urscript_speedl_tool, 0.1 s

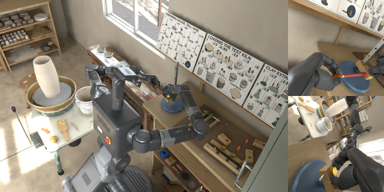R 177 1204 1325, 17 90 40, -84 -8 53, 22, tips 14 30 124, 23 68 125, 6 66 125, -10 41 62, -21 40 56. L 96 1230 1457, 47 51 -72, -84 0 -55, 8, tips 15 -36 125, 23 -57 125, 6 -60 125, -10 -43 56, -22 -42 51. Base. Camera 1315, 0 67 74, 100 0 0

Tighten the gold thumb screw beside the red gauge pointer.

speedl(in_tool([0.000, 0.000, 0.000, -0.06, 0.03, -0.06]), a=5) # right
rq_move(206) # right
set_thumb([0.003, -0.011, -0.004]) # right
set_index([0.000, -0.012, 0.000]) # right
set_middle([-0.010, -0.001, -0.003]) # right
set_ring([0.000, 0.000, 0.000]) # right
set_little([0.000, 0.000, 0.000]) # right
speedl(in_tool([0.000, 0.000, 0.000, 0.00, 0.00, 0.00]), a=5) # left
rq_move(255) # left
set_thumb([0.000, 0.000, 0.000]) # left
set_index([0.000, 0.000, 0.000]) # left
set_middle([0.000, 0.000, 0.000]) # left
set_ring([0.000, 0.000, 0.000]) # left
set_little([0.000, 0.000, 0.000]) # left
set_base([0.000, 0.000, 0.00])
